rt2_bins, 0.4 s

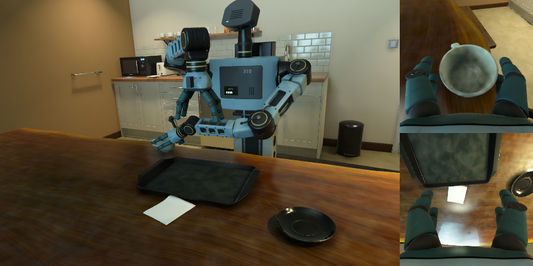R 548 20 280, 0 0 -100, 0 100 0, 112, tips 19 -66 131, 19 66 131, -19 66 131, -19 -66 131. L 224 -353 47, -22 -83 -51, -97 25 0, 112, tips 19 66 131, 19 -66 131, -19 -66 131, -19 66 131. Camera 1257 406 469, -84 -46 -29, -46 88 -5

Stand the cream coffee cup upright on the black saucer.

0 128 128 128 128 128 128 0 128 128 128 128 128 128 128 128 128 128 128 128 127 128 128 128 128 128 0 128 128 128 128 128 128 128 128 128 128 128 128
